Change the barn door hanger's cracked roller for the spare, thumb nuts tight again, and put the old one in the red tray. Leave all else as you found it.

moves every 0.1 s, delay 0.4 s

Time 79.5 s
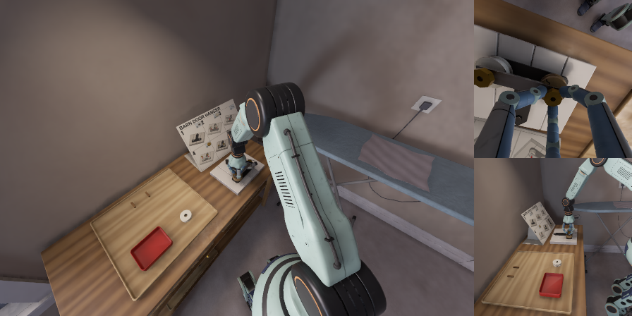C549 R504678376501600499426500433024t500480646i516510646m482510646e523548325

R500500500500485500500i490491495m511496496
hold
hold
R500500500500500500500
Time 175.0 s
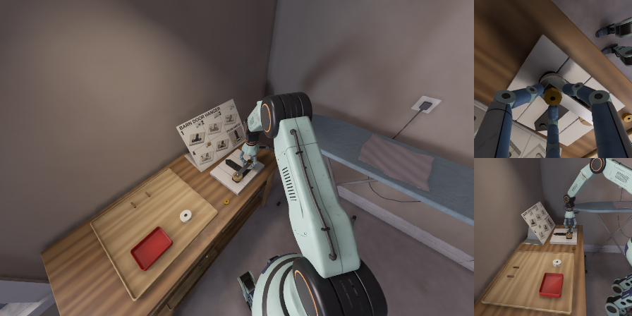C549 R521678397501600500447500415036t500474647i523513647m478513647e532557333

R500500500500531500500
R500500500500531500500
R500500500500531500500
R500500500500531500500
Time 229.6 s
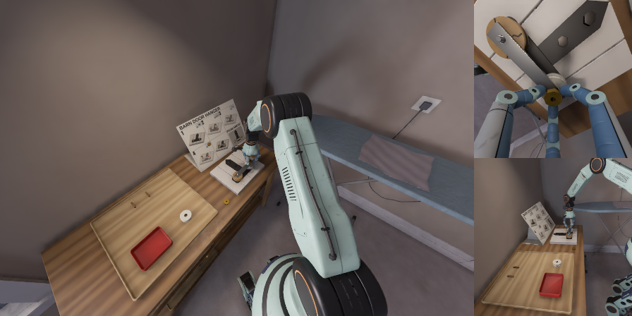C549 R522677397501600499533501594028t500478646i519511647m481511647e532558333

Rt500510496i485491493m514491493
hold
hold
Rt500509496
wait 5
R500500500500491500500
R500500499500475500500
R500500500500464500500
R500500500499460500500
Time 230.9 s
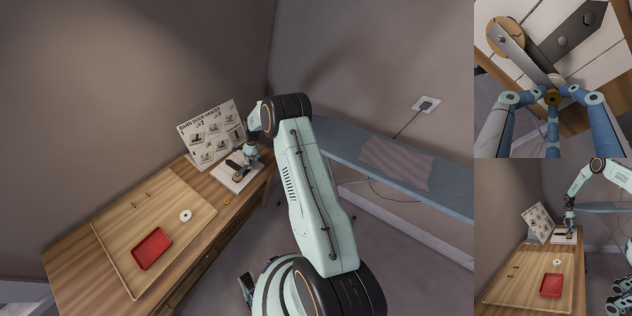C549 R522677397501600499533501594024t500481646i517510646m483510646e532558333

R500499500499460500500
R500500500499460500500
R500500500500460500500i488491493m514494493
R500499500500460500500
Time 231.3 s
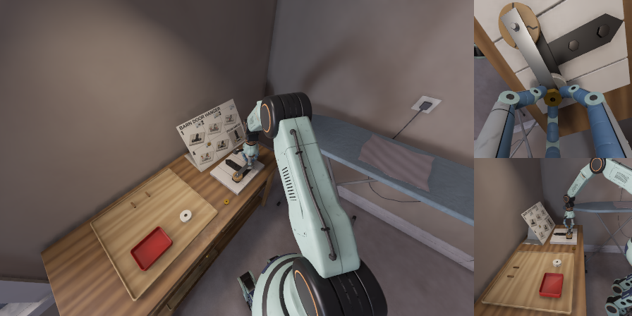C549 R522678397501600499502501600024t500480646i516511646m482510646e532557333

R500500500499460500500
R500500499499460500500
R500500499499460500500
R500499500499460500500
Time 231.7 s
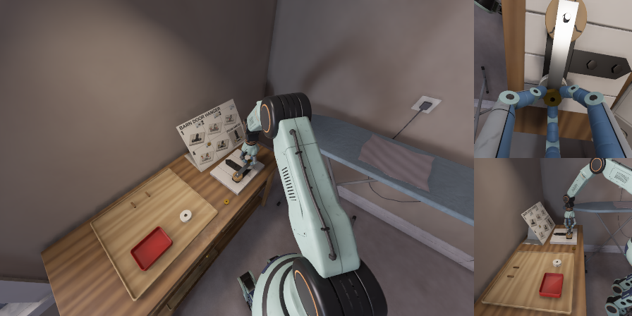C549 R521677397502600499445501584024t500480646i516510646m482509646e532558333

R500500500499461501500
R500500500500461501500
R500500500500460500500i486492493m512492494
R500499500500460500500
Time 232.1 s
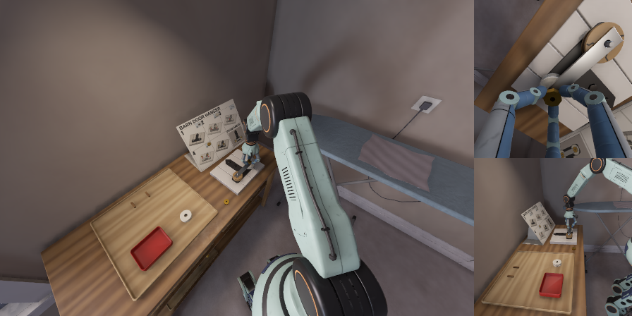C549 R521677397502600499407502538024t500480646i517509646m483510646e532557333

R500500499499460500500
R500500499499460500500
R500500500500460500500
R500500500500461500500
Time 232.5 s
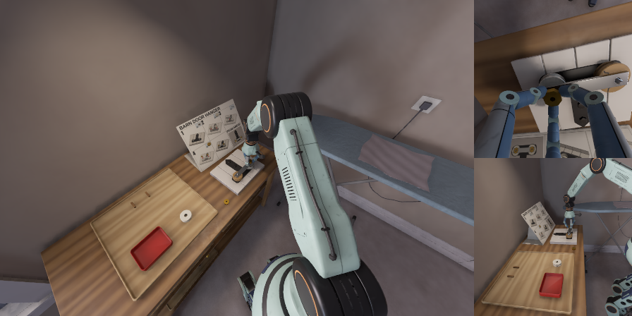C549 R521677397502600500402501479024t500480646i517509646m483510646e532557333

R500499500499461500500
R500499500499469500500
R500500500500485501500
hold
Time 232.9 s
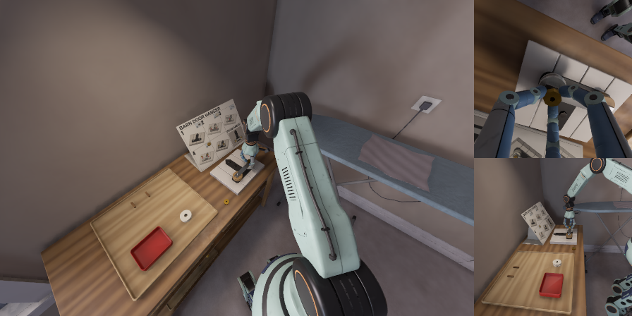C549 R521677397502600500431501427024t500480646i517510646m483510646e532557333

R500500500500500500500
hold
hold
hold
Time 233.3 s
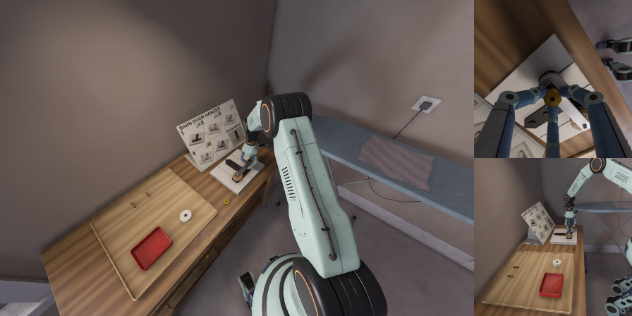C549 R521677397501600500467500406024t500480646i517510646m483510646e532557333

R500499500
hold
R500499500
R500499500
hold
R500499500
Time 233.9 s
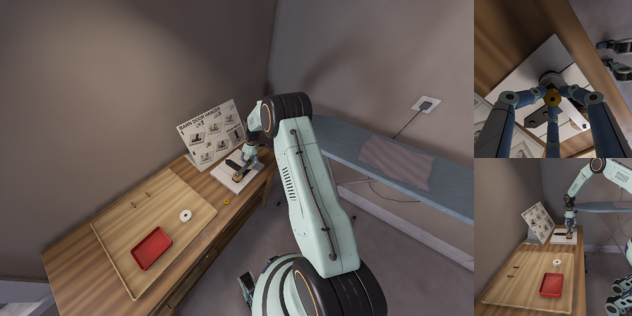C549 R521677397501600500467500406024t500480646i517510646m483510646e532557333

R500498500
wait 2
R500499500
hold
R500499500
